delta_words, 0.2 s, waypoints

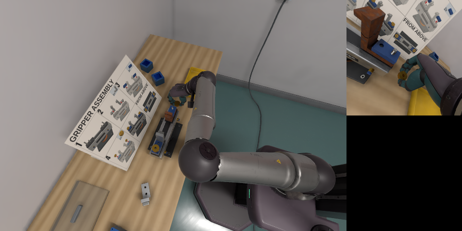R 20 704 424, 0 100 0, -94 0 33, 21, tips 15 26 124, 23 61 126, 7 63 125, -10 43 56, -22 42 51. Camera 764, 0 89 45, 100 0 0

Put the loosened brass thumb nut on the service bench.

R down 32 tipaway 0 close 15t501513497i499494498m500493497r499500500l500500500
